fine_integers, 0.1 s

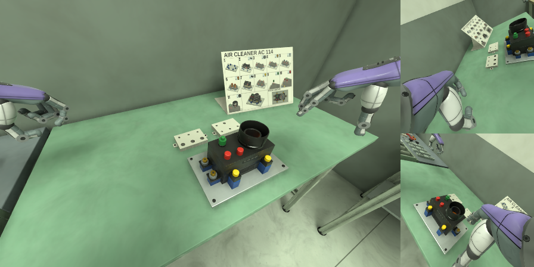R 456 -299 1076, 0 1 -100, 68 73 1, 96, tips 15 -10 124, 23 104 125, 6 103 126, -10 40 66. L 439 351 1053, 0 -1 -100, -90 43 0, 15, tips 18 -25 106, 17 -68 108, 6 -43 74, -10 -40 66. Base. Head 0 41. Camera 185 0 1269, 75 0 -66, 0 -100 0
45565,-29915,107579,-11463,-29214,-114,9600,1522,-976,12375,2318,10361,12504,600,10323,12564,-980,3987,6591,43918,35098,105277,16717,-26593,94,1539,1755,-2540,10638,1701,-6825,10815,632,-4333,7409,-983,-4032,6597,0,0,0,17,7196

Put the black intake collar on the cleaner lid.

45405,-30381,107244,-11532,-29165,-44,9600,1470,-901,12425,2312,10362,12522,596,10339,12562,-981,3982,6594,43951,35114,105262,16719,-26593,78,1537,1751,-2536,10638,1697,-6822,10809,633,-4338,7423,-983,-4031,6607,11,-7,-3,18,7189
